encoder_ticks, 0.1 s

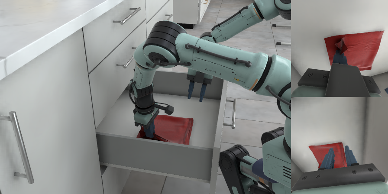R joints -16 57 14 73 -40 46 -90, 442 67 467, 4 15 -99, -70 -70 -14, 35. L joints 37 48 28 86 -41 33 36, 415 293 391, 11 -19 -98, 49 -84 22, 2. Torso joints 33. Camera -431 761 1075, 77 -41 -48, -49 -87 -3
1871,2699,2208,2876,1589,2576,1024,35,2464,2598,2366,3030,1580,2419,2461,2,33

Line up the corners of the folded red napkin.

1871,2699,2208,2876,1589,2576,1023,35,2543,2601,2447,3040,1630,2410,2380,1,33
